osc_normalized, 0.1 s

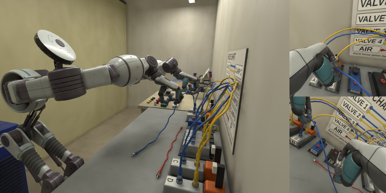R 867 66 170, 7 0 -100, 100 3 7, 13, tips 24 35 134, 26 82 135, 9 54 92. L 970 282 190, 26 -37 -89, -88 -48 -5, 0, tips 23 -49 134, 28 -63 135, 9 -55 79. Base. Camera 1027 -892 433, -30 93 -22, 95 32 1

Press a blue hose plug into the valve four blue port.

[-0.070, -0.121, -0.018, -0.008, 0.027, 0.097, 0.78, 0.000, 0.000, 0.000, 0.000, 0.000, 0.000, 0.000, 0.000, 0.000, -0.061, -0.061, 0.113, 0.072, 0.006, -0.066, 1.00, 0.000, 0.000, 0.000, 0.000, 0.000, 0.000, 0.000, 0.000, 0.000, 0.000, 0.000, 0.000]
